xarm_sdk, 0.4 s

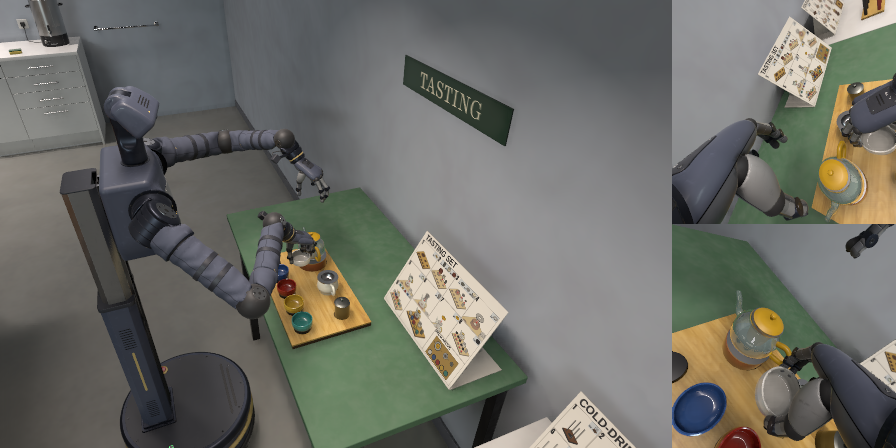R 507 -91 149, 0 0 -100, 95 32 0, 61, tips 15 9 124, 24 85 126, 6 85 125, -10 42 56, -22 41 51. L 596 33 314, 0 0 -100, -71 71 0, 81, tips 15 1 125, 24 -95 126, 6 -95 125, -10 -41 66, -21 -39 59. Base. Camera 135 -1361 1186, 31 77 -56, 93 -37 0
right.set_servo_cartesian([506.6, -90.9, 149.4, 179.9, 0.2, 108.9])
right.set_gripper_position(540)
right.move_thumb(14.9, 8.8, 124.4)
right.move_index(23.5, 84.7, 125.7)
right.move_middle(6.2, 85.0, 125.5)
right.move_ring(-10.3, 42.1, 56.2)
right.move_little(-21.6, 41.4, 51.1)
left.set_servo_cartesian([596.3, 32.6, 313.7, -180.0, -0.2, -135.0])
left.set_gripper_position(715)
left.move_thumb(15.1, 1.1, 124.6)
left.move_index(24.0, -94.8, 125.7)
left.move_middle(6.2, -94.5, 125.4)
left.move_ring(-9.8, -40.6, 65.7)
left.move_little(-21.1, -38.7, 59.4)
base.move(0.0, 0.0, 0.0)

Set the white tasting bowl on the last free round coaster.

right.set_servo_cartesian([464.6, 1.9, 144.1, 180.2, -0.2, 119.1])
right.set_gripper_position(411)
right.move_thumb(15.9, 24.4, 123.2)
right.move_index(22.8, 77.3, 125.4)
right.move_middle(6.4, 76.9, 124.5)
right.move_ring(-10.1, 41.9, 56.4)
right.move_little(-20.8, 41.3, 51.1)
left.set_servo_cartesian([596.2, 32.5, 314.0, -180.0, -0.1, -134.9])
left.set_gripper_position(720)
left.move_thumb(15.1, 1.7, 124.6)
left.move_index(24.0, -95.0, 125.7)
left.move_middle(6.1, -94.4, 125.4)
left.move_ring(-9.9, -40.6, 65.0)
left.move_little(-20.8, -38.6, 59.4)
